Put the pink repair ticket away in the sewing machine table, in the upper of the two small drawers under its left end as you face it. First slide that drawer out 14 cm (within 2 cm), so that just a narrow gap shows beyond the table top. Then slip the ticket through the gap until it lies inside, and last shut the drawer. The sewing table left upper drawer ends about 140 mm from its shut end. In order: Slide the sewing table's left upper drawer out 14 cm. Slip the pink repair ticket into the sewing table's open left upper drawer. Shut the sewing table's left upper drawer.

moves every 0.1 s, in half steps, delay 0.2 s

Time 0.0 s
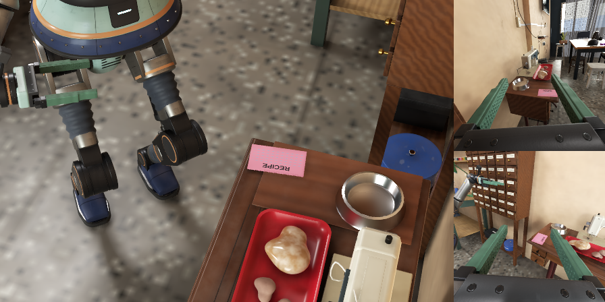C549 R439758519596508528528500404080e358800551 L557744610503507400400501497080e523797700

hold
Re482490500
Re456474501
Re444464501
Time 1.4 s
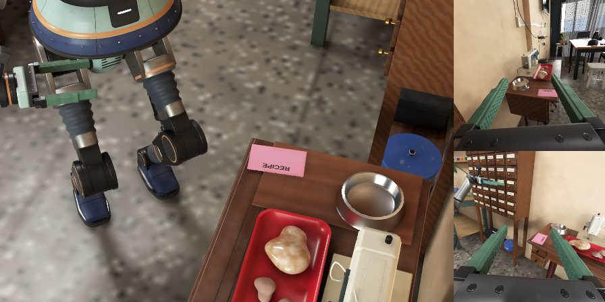C549 R439758519596508528528500404080e338782551 L557744610503507400400501497080e523797700

R520580504502524504500
R524596504502530504500e469514545
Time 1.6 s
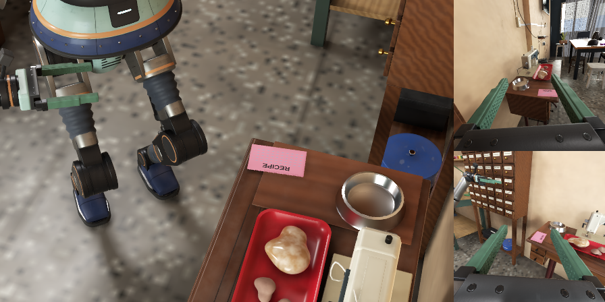C549 R440762519597508524524501403080e337782552 L557744610503507400400501497080e523797700

R526602506502532502500e473518546
R524604508502534502500
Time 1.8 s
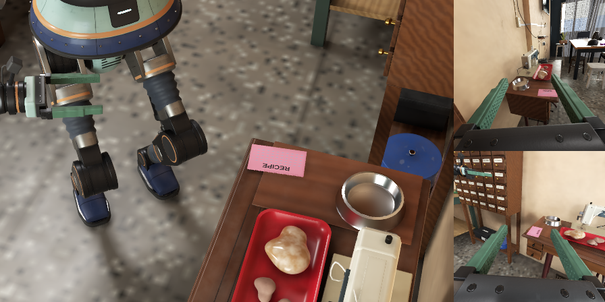C549 R443772520598510514514502401080e334784557 L557744610503507400400501497080e523797700

R522604508502536500500
R520602508502536498500
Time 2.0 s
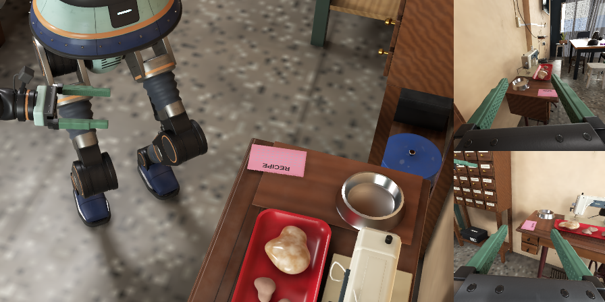C549 R445780520599510505505503400080e331786562 L557744610503507400400501497080e523797700

R520604510504538498500
R520600512502538500500
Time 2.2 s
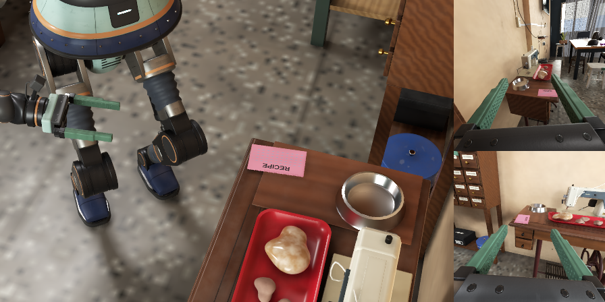C549 R448795522599510489488504401080e329789567 L557744610503507400400501497080e523797700

R526598516502534500500
R538592517502530498460e536544507
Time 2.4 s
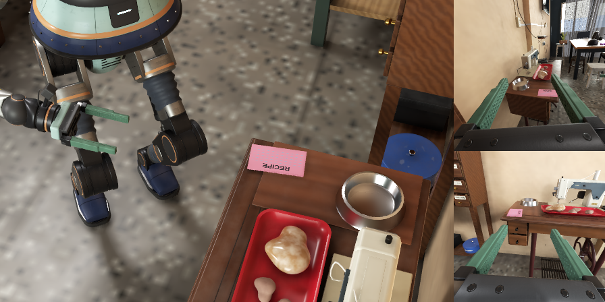C549 R450806523596510475474505404080e330794572 L557744610503507400400501497080e523797700

R554580517500528502460e554542483
R570572517498524510460e567540469
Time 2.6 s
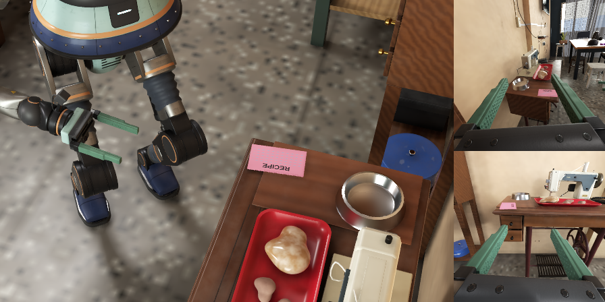C549 R453816525593509463463506407080e332798574 L557744610503507400400501497080e523797700

R580564511500516518468e581532453
R588556509506510524500
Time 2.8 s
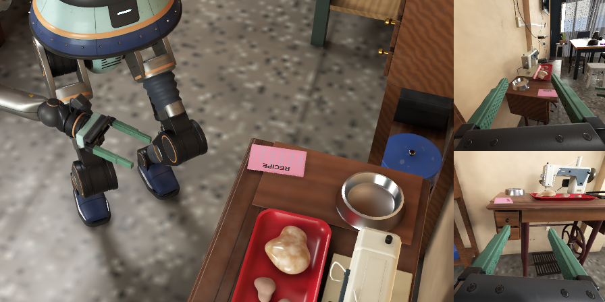C549 R460824527588510454453505412066e338803573 L557744610503507400400501497080e524797700

R592544502510502528500
R590530500513496530500
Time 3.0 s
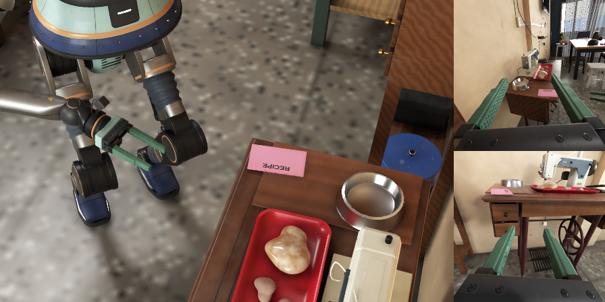C549 R470831529585516449448502414048e347807569 L557744610503507400400501497080e523797700

R588520499515492530500
R588514499517488530500
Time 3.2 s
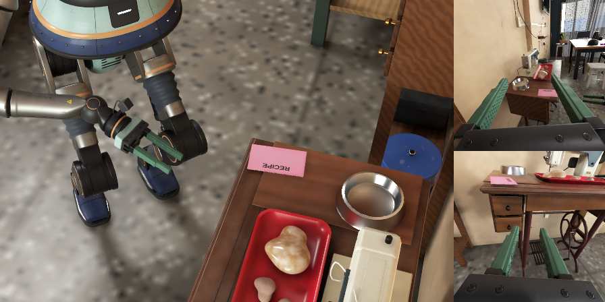C549 R480835529582527450448499414038e357808562 L557744610503507400400501497080e523797700

R588508497516484528500
R590502498516482526500
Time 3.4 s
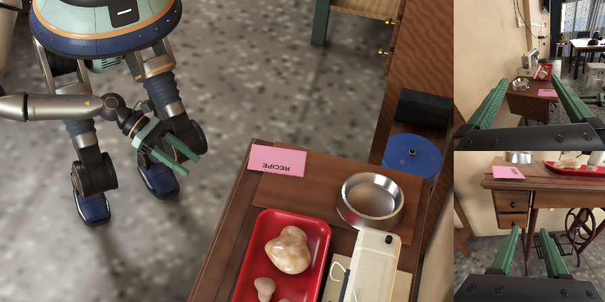C549 R490837529580538454451498413038e368806554 L557744610503507400400501497080e523797700

R574502499512486520500
R554502499510490514500
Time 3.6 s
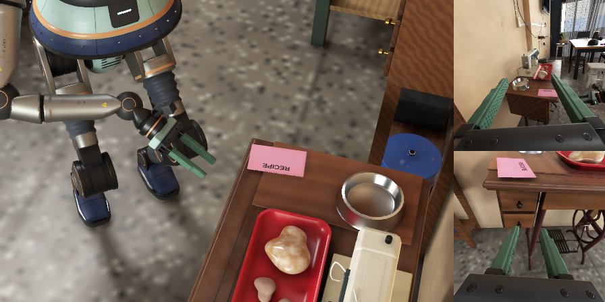C549 R499838528578549462457498410038e379800546 L557744610503507400400501497080e523797700

R530500501
R510498500502498502500
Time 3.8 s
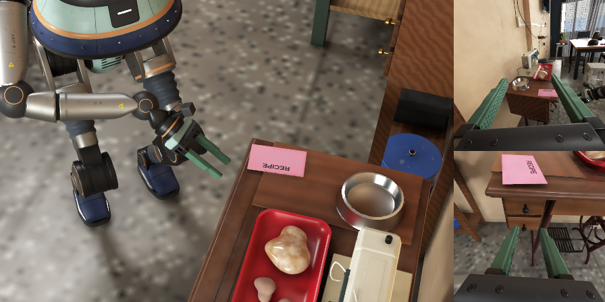C549 R507838528577555467461499408038e389794542 L557744610503507400400501497080e523797700

hold
hold
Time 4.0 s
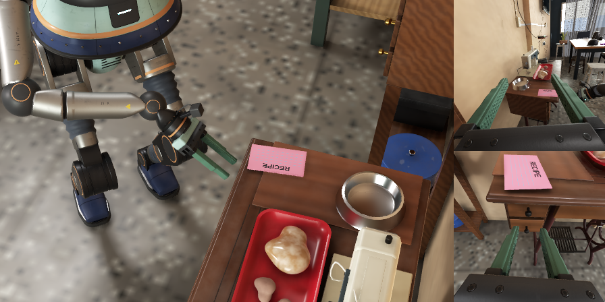C549 R509838528576557469463500407038e394791541 L557744610503507400400501497080e523797700

R518510494
R536522485500498500500
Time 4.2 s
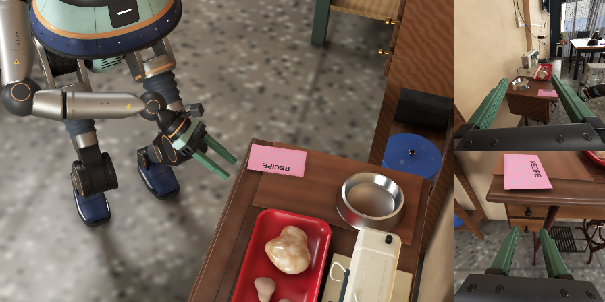C549 R509838528576558470463500407038e394791540 L557744610503507400400501497080e523797700

R550528481
R554528479500498498500
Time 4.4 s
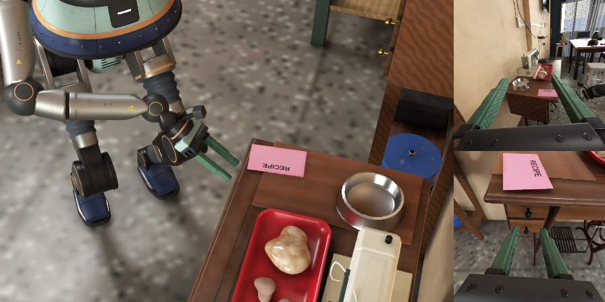C549 R512840527576558470463500407038e395791541 L557744610503507400400501497080e523797700

R548520483500498498500
R536514487500498500500
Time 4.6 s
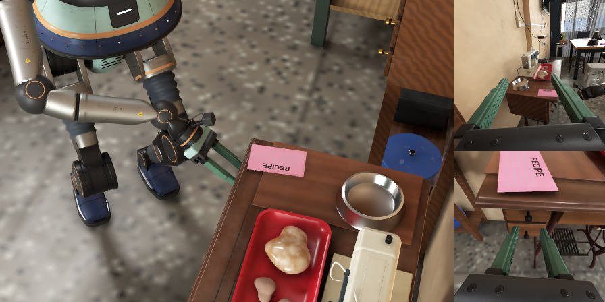C549 R518843525576557470464500407038e401791542 L557744610503507400400501497080e523797700

R530510489
R526508492
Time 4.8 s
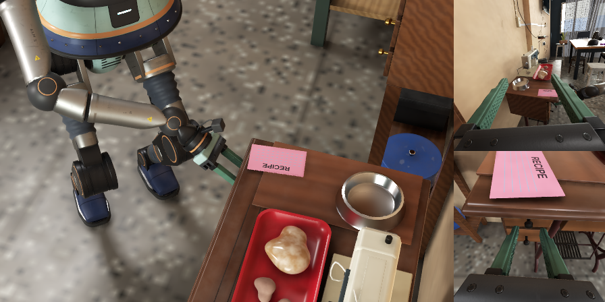C549 R523845523577557471465500406038e407791544 L557744610503507400400501497080e523797700

R516504496
hold
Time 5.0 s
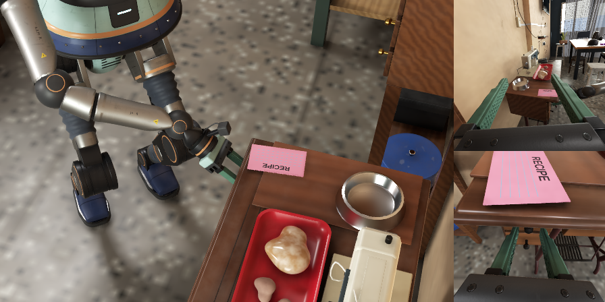C549 R526846522577557471465500406038e411789545 L557744610503507400400501497080e523797700

hold
R500500500500500500476
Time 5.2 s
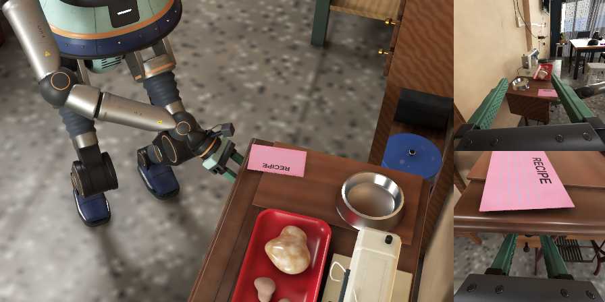C549 R527847522577557471465500406038e414789546 L557744610503507400400501497080e523797700

hold
hold
hold
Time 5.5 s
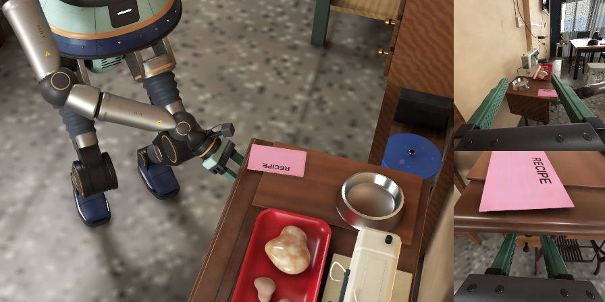C549 R527847522577557471465500406034e414789546 L557744610503507400400501497080e523797700

hold
R498500498500500500494
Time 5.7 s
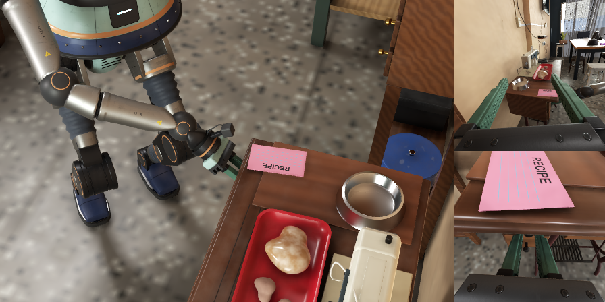C549 R527847522577557472465500406018e414789546 L557744610503507400400501497080e523797700

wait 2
R476500506
R452500513
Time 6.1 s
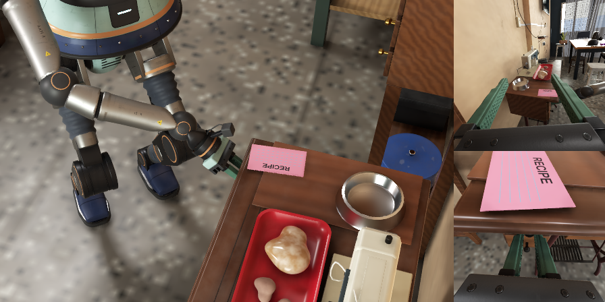C549 R527847522577557472465500406017e414789546 L557744610503506400400501497080e523797700

R436500517
R434500519
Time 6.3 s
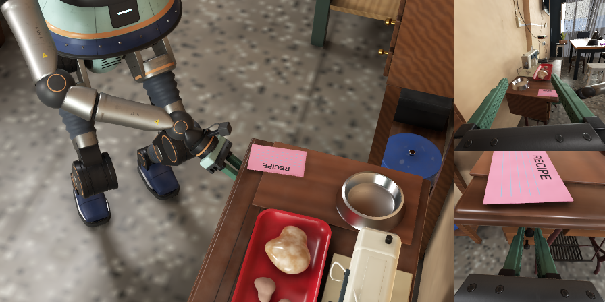C549 R525847522577557471465500406017e412790546 L557744610503507400400501497080e523797700

R430500519e426520493
R430500519
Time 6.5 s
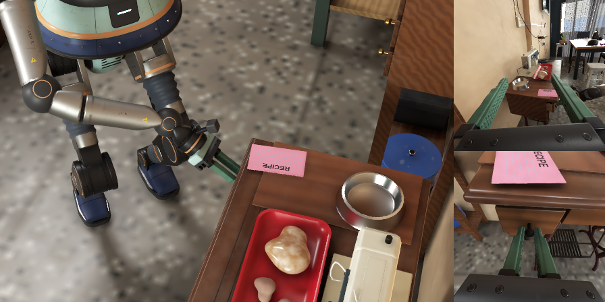C549 R517847525577557471465500406017e404792544 L557744610503506400400501497080e523797700

R428500519
R430500517
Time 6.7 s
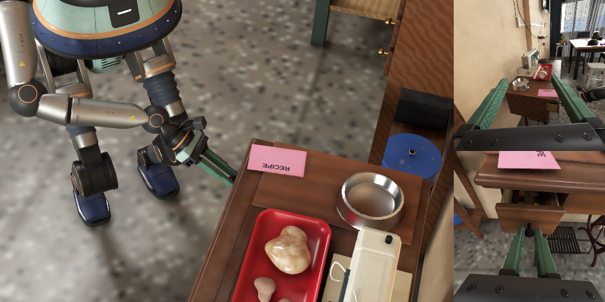C549 R510847528577557471465500406017e396794543 L557744610503506400400501497080e523797700

R440500515
R450500511
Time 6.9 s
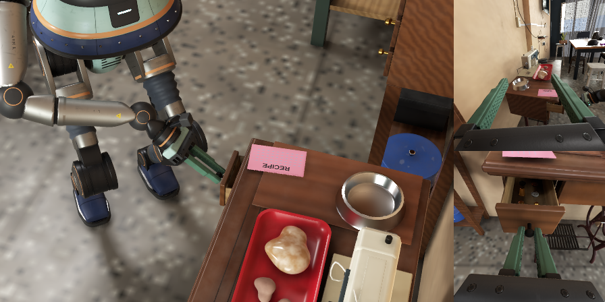C549 R502847530577557471465500406017e388796543 L557744610503506400400501497080e523797700

R470500505
hold
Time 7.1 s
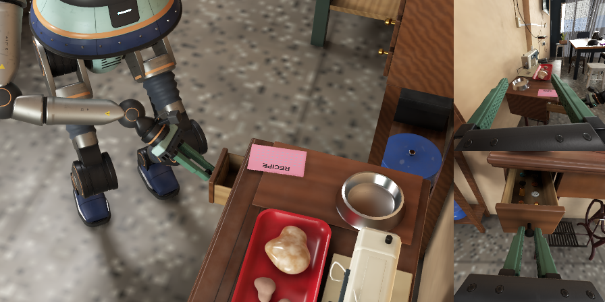C549 R496846532577557472465500406017e382796543 L557744610503506400400501497080e523797700

hold
hold
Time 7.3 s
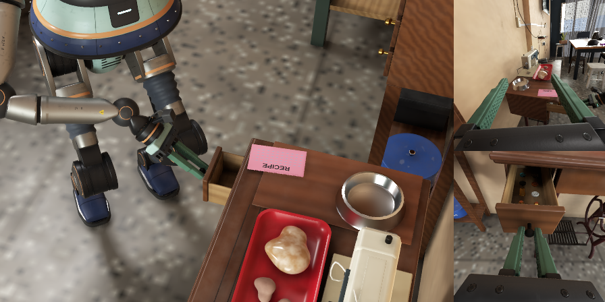C549 R494846533577557472465501406017e378796543 L557744610503506400400501497080e523797700

R498500494498500502514
R498500494498500502513
R498500496500500500500
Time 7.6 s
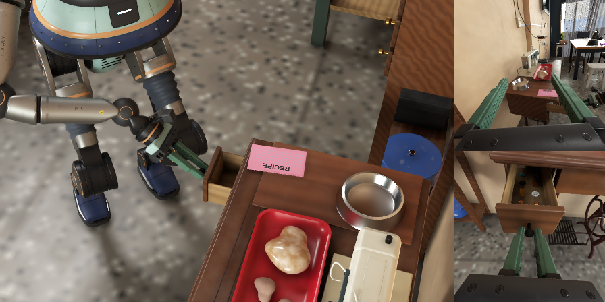C549 R494846533577557472465500406017e378796543 L557744610503506400400501497080e523797700

hold
R494488504500500500514
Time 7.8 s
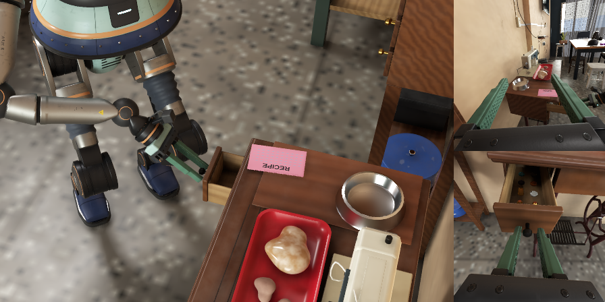C549 R493846532577558471465500406030e378796543 L557744610503507400400501497080e523797700

R482468504
R482442504500498502540
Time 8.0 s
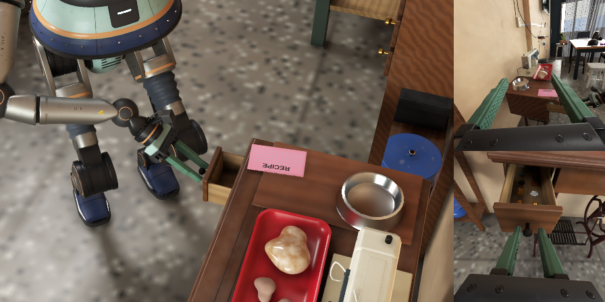C549 R493846532577557472465500406030e378796543 L557744610503507400400501497080e523797700

R496420502500494502538
R520410498500490502500
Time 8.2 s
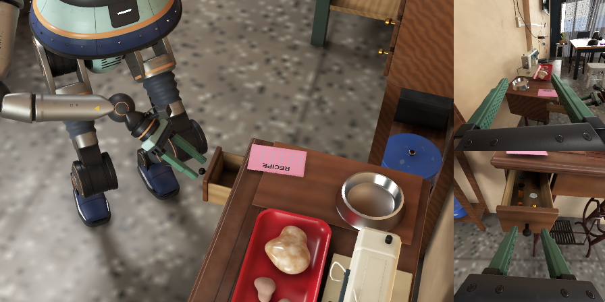C549 R491842532577558471465500406046e376794542 L557744610503507400400501497080e523797700

R544414491500488502500
R564422485500486500500e554442471
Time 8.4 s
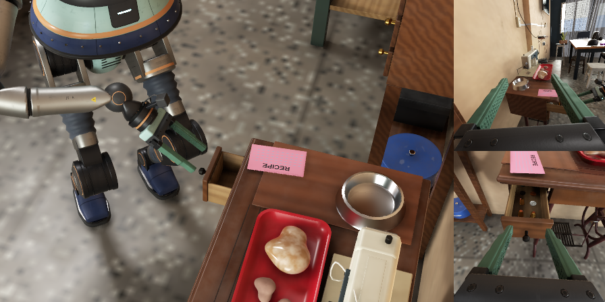C549 R491832532577558474468499405064e375789539 L557744610503506400400501497080e523797700

R578432483502484502500e566444477
R584454479502486502500e578452487
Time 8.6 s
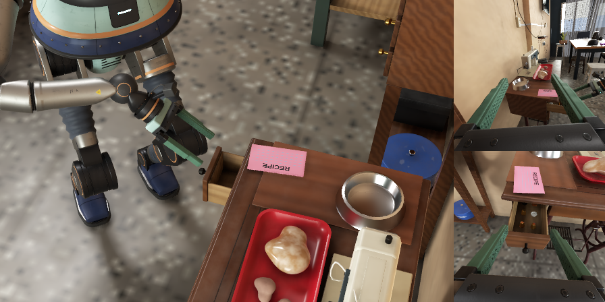C549 R495825531578558476471499404078e379782535 L557744610503506400400501497080e523797700

R590480474500488500500
R578502477500492500500
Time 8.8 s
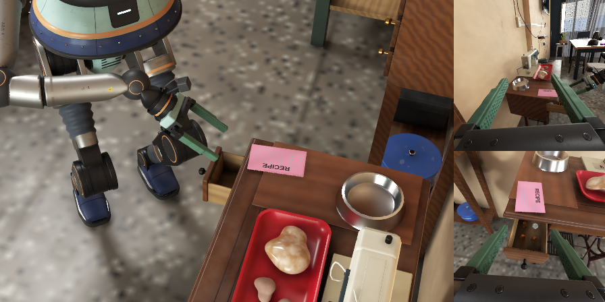C549 R506816529579559482478500402080e386776532 L557744610503507400400501497080e523797700

R552516485500496500500
R526520492500498500500
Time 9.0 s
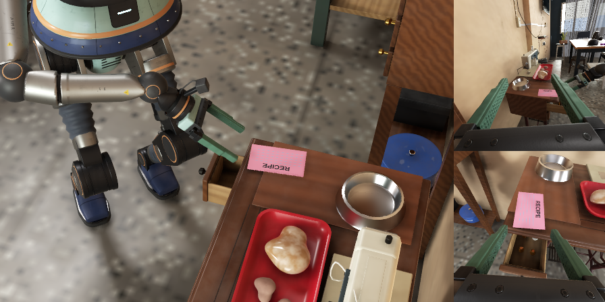C549 R516815526579559486482500402080e395772532 L557744610503507400400501497080e523797700

R508512496
hold
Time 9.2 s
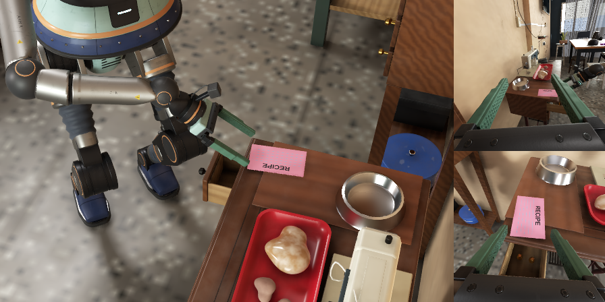C549 R521817525579559487484500401080e401771533 L557744610503507400400501497080e523797700

hold
R508512502
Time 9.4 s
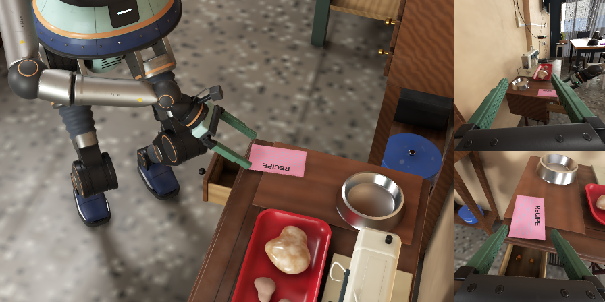C549 R521818525579559487484500401080e403771534 L557744610503507400400501497080e523797700

R516524502500502498500
R514526502
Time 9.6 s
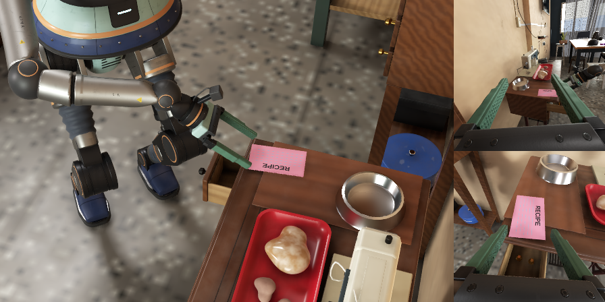C549 R521818525579559487484500401080e403771534 L557744610503507400400501497080e523797700

R506518500
R502508500
